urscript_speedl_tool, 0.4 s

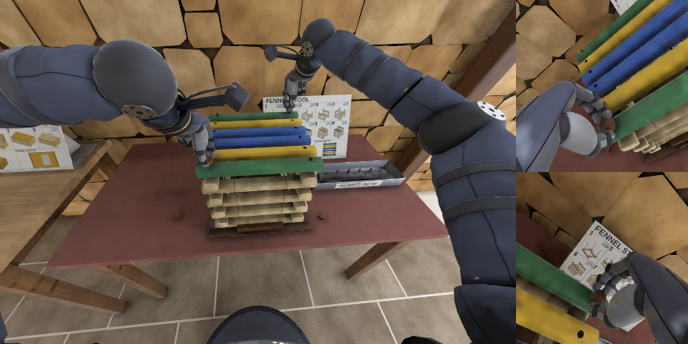R 107 257 573, 0 100 0, -8 0 100, 16, tips 15 30 124, 24 60 125, 6 61 125, -10 43 56, -22 42 51. L -119 257 302, 0 100 0, 8 0 -100, 16, tips 15 -30 124, 24 -61 125, 6 -61 125, -10 -43 56, -22 -42 51. Base. Head -1 45. Camera 569, 0 71 71, 100 0 0

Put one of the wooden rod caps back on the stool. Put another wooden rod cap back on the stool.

speedl(in_tool([-0.002, 0.001, 0.013, 0.00, 0.00, 0.00]), a=5) # right
rq_move(253) # right
set_thumb([0.000, 0.000, 0.000]) # right
set_index([0.000, 0.000, 0.000]) # right
set_middle([0.000, 0.000, 0.000]) # right
set_ring([0.000, 0.000, 0.000]) # right
set_little([0.000, 0.000, 0.000]) # right
speedl(in_tool([0.000, -0.001, 0.014, 0.00, 0.00, 0.00]), a=5) # left
rq_move(251) # left
set_thumb([0.000, 0.000, 0.000]) # left
set_index([0.000, 0.000, 0.000]) # left
set_middle([0.000, 0.000, 0.000]) # left
set_ring([0.000, 0.000, 0.000]) # left
set_little([0.000, 0.000, 0.000]) # left
set_base([0.000, 0.000, 0.000])
set_head([0.00, 0.00])
